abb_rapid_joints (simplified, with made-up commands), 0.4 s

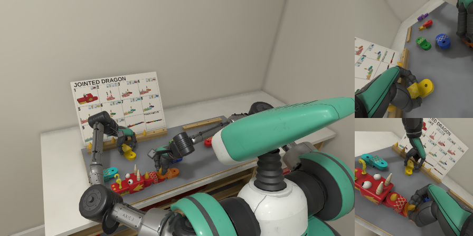R joints 124 6 -93 104 65 -87 99, 494 134 57, -1 6 -100, 100 2 -1, 11, tips 15 32 124, 24 59 125, 6 57 124, -10 43 56, -22 42 51. L joints 92 38 -48 64 90 -83 -48, 687 216 39, -1 0 -100, -39 92 0, 33, tips 15 -20 124, 23 -68 125, 6 -68 125, -10 -43 56, -22 -42 51. Torso joints 81. Base. Camera -129 419 726, 75 -41 -53, -45 -89 6
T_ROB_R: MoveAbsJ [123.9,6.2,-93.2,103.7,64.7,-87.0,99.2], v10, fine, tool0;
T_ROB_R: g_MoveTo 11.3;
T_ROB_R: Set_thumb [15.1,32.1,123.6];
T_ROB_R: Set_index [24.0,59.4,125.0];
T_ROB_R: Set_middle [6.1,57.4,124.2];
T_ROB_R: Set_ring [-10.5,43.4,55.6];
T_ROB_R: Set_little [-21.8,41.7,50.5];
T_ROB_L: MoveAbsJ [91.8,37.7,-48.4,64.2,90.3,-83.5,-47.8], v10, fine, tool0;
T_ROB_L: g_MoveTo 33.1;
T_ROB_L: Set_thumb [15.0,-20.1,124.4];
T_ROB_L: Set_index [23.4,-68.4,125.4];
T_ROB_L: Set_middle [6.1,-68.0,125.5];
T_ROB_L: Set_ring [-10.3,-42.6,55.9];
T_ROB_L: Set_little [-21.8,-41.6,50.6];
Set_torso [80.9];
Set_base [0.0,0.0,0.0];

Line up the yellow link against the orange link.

T_ROB_R: MoveAbsJ [124.0,6.1,-92.8,103.4,65.1,-87.2,98.8], v10, fine, tool0;
T_ROB_R: g_MoveTo 33.9;
T_ROB_R: Set_thumb [14.9,19.4,123.5];
T_ROB_R: Set_index [23.9,75.1,124.8];
T_ROB_R: Set_middle [6.1,75.4,124.9];
T_ROB_R: Set_ring [-10.5,42.4,56.6];
T_ROB_R: Set_little [-21.2,41.3,50.9];
T_ROB_L: g_MoveTo 18.1;
T_ROB_L: Set_thumb [16.0,-36.4,121.3];
T_ROB_L: Set_index [22.6,-60.2,123.8];
T_ROB_L: Set_middle [6.5,-60.3,123.4];
T_ROB_L: Set_ring [-10.5,-42.9,55.8];
T_ROB_L: Set_little [-21.1,-40.8,51.3];
Set_base [0.0,-0.1,0.0];
